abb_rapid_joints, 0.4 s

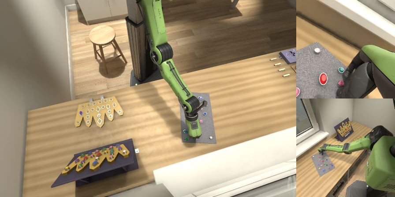R joints 33 15 42 -40 30, 639 -349 28, 6 8 -100, 84 -54 1, 14, tips 15 26 124, 15 68 125, 6 43 74, -10 40 66. Torso joints 785. Base. Camera 579 -661 882, -29 30 -91, 71 71 0
MoveAbsJ [32.6,15.3,41.8,-39.7,30.4], vmax, fine, tool0;
g_MoveTo 14.2;
Set_thumb [14.9,26.3,124.0];
Set_index [15.1,67.5,125.0];
Set_middle [6.3,43.4,74.0];
Set_ring [-10.0,40.4,66.1];
Set_torso [784.8];
Set_base [0.0,0.0,0.0];

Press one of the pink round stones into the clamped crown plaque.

MoveAbsJ [33.8,15.1,37.7,-36.6,30.1], vmax, fine, tool0;
g_MoveTo 14.6;
Set_thumb [15.0,26.8,124.1];
Set_index [14.6,66.5,125.0];
Set_middle [6.6,44.1,73.5];
Set_ring [-10.0,40.4,66.2];
Set_base [0.1,0.0,0.0];
